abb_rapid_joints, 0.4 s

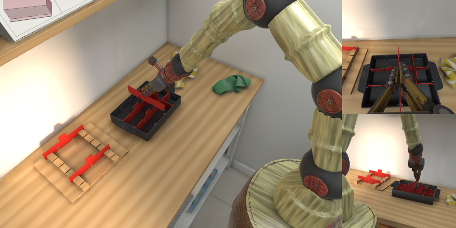R joints 15 18 36 93 107 12 58, 725 -124 130, 62 4 -79, 7 -100 0, 2. Torso joints 313. Camera 145 492 927, 39 -54 -74, -80 -60 1
MoveAbsJ [14.7,18.0,36.2,92.5,107.1,12.1,57.9], vmax, fine, tool0;
g_MoveTo 2.2;
Set_torso [312.6];

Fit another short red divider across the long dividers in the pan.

MoveAbsJ [14.9,18.6,39.7,91.2,118.9,13.3,45.6], vmax, fine, tool0;
g_MoveTo 0.0;
Set_torso [308.3];
